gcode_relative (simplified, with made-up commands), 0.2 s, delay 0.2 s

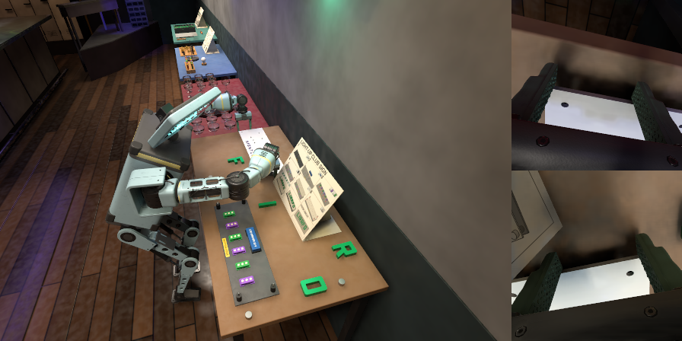R 585 36 25, -4 23 -97, -99 -12 1, 74. L 518 575 24, 3 -23 -97, 99 12 0, 75. Base. Camera 371 -1143 1018, 10 78 -62, 99 -14 -2

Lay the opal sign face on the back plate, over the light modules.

T1 G91 G1 X0.0 Y0.0 Z0.0 A0.0 B0.0 C0.0 S73.8
